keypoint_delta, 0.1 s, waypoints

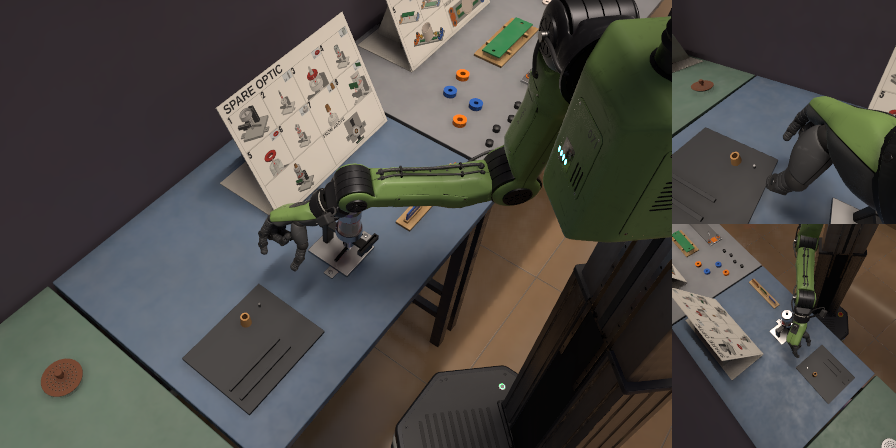R -110 1024 706, -24 90 -38, -84 0 54, 36, tips 15 11 125, 15 82 126, 6 44 74, -10 40 66. Base. Camera 1157, 0 79 61, 100 0 0

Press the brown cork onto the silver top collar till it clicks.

R458555467488487480482486487t500500500i500500500m500500500r500500499 B500500500
